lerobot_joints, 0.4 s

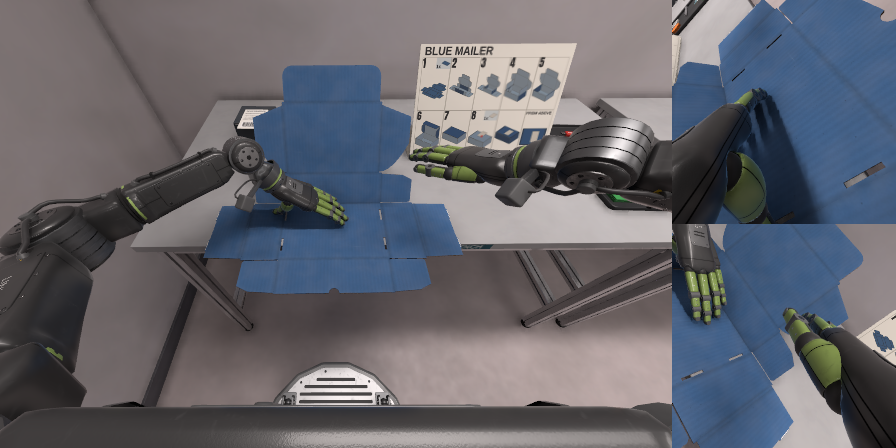R joints 126 73 -123 130 -105 43 -147, 432 -212 963, 15 9 -98, 84 51 17, 29, tips 55 104 74, 27 144 97, 4 153 102, -18 145 97, -40 120 89. L joints 69 37 -75 90 96 -66 -44, 479 82 816, 1 5 -100, 0 100 5, 96, tips -14 24 109, 27 -143 96, 8 -153 102, -18 -145 98, -39 -125 84. Torso joints 345. Base. Head 0 52. Camera 97 -1 1307, 61 0 -79, 0 -100 0
{"right_j1.pos": 126.4, "right_j2.pos": 73.4, "right_j3.pos": -123.0, "right_j4.pos": 130.2, "right_j5.pos": -104.7, "right_j6.pos": 43.1, "right_j7.pos": -146.8, "right_grip.pos": 31, "right_thumb_x.pos": 55.4, "right_thumb_y.pos": 103.9, "right_thumb_z.pos": 74.0, "right_index_x.pos": 26.8, "right_index_y.pos": 143.6, "right_index_z.pos": 96.7, "right_middle_x.pos": 4.4, "right_middle_y.pos": 153.2, "right_middle_z.pos": 101.7, "right_ring_x.pos": -17.6, "right_ring_y.pos": 144.8, "right_ring_z.pos": 97.4, "right_little_x.pos": -39.5, "right_little_y.pos": 120.3, "right_little_z.pos": 88.5, "left_j1.pos": 68.7, "left_j2.pos": 36.5, "left_j3.pos": -74.6, "left_j4.pos": 89.9, "left_j5.pos": 95.6, "left_j6.pos": -65.7, "left_j7.pos": -44.2, "left_grip.pos": 100, "left_thumb_x.pos": -14.2, "left_thumb_y.pos": 24.3, "left_thumb_z.pos": 109.1, "left_index_x.pos": 26.7, "left_index_y.pos": -143.5, "left_index_z.pos": 96.3, "left_middle_x.pos": 7.6, "left_middle_y.pos": -153.3, "left_middle_z.pos": 102.3, "left_ring_x.pos": -17.8, "left_ring_y.pos": -144.6, "left_ring_z.pos": 97.6, "left_little_x.pos": -38.6, "left_little_y.pos": -124.7, "left_little_z.pos": 83.6, "t1.pos": 345.2, "forward.pos": 0.0, "left.pos": 0.0, "turn_left.pos": 0.0, "pan.pos": -0.1, "tilt.pos": 52.0}

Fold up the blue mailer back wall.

{"right_j1.pos": 126.4, "right_j2.pos": 73.4, "right_j3.pos": -123.0, "right_j4.pos": 130.1, "right_j5.pos": -104.7, "right_j6.pos": 43.1, "right_j7.pos": -146.9, "right_grip.pos": 31, "right_thumb_x.pos": 55.4, "right_thumb_y.pos": 103.9, "right_thumb_z.pos": 74.0, "right_index_x.pos": 26.8, "right_index_y.pos": 143.7, "right_index_z.pos": 96.6, "right_middle_x.pos": 4.5, "right_middle_y.pos": 153.3, "right_middle_z.pos": 101.5, "right_ring_x.pos": -17.7, "right_ring_y.pos": 144.9, "right_ring_z.pos": 97.3, "right_little_x.pos": -40.1, "right_little_y.pos": 122.5, "right_little_z.pos": 85.4, "left_j1.pos": 68.4, "left_j2.pos": 35.9, "left_j3.pos": -75.2, "left_j4.pos": 89.2, "left_j5.pos": 95.3, "left_j6.pos": -66.4, "left_j7.pos": -44.9, "left_grip.pos": 100, "left_thumb_x.pos": -19.0, "left_thumb_y.pos": 23.3, "left_thumb_z.pos": 108.1, "left_index_x.pos": 26.8, "left_index_y.pos": -143.8, "left_index_z.pos": 95.8, "left_middle_x.pos": 7.0, "left_middle_y.pos": -151.6, "left_middle_z.pos": 104.1, "left_ring_x.pos": -17.6, "left_ring_y.pos": -144.6, "left_ring_z.pos": 97.6, "left_little_x.pos": -38.9, "left_little_y.pos": -124.9, "left_little_z.pos": 83.3, "t1.pos": 345.1, "forward.pos": 0.0, "left.pos": 0.0, "turn_left.pos": 0.0, "pan.pos": 0.0, "tilt.pos": 52.0}
